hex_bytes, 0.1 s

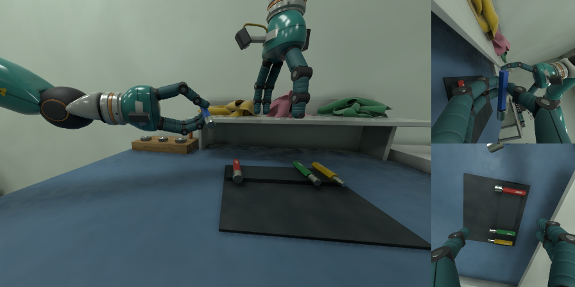R 118 2 289, 0 100 0, -12 0 99, 113, tips 0 -66 145, 12 64 146, -12 64 147. L -29 7 318, 97 2 25, 11 -93 -34, 8, tips 0 13 145, 12 -13 146, -12 -13 147. Base. Head 24 14. Camera 1011, 0 25 97, 100 0 0

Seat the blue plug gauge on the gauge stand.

7947E482A7FE8008451BC8008008008008008008008008008707CF7A98258338CEFFF800800800800800800800800800800800800800800
